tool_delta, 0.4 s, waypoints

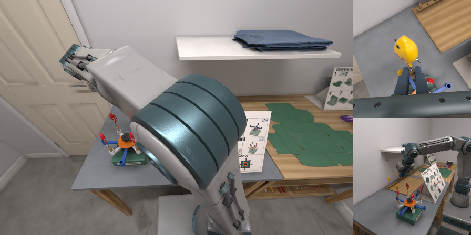R -209 311 450, 16 83 53, 92 6 -38, 11. Base. Camera 615, 0 69 72, 100 0 0

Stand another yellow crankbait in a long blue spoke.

R425442442478509522496 B500500500
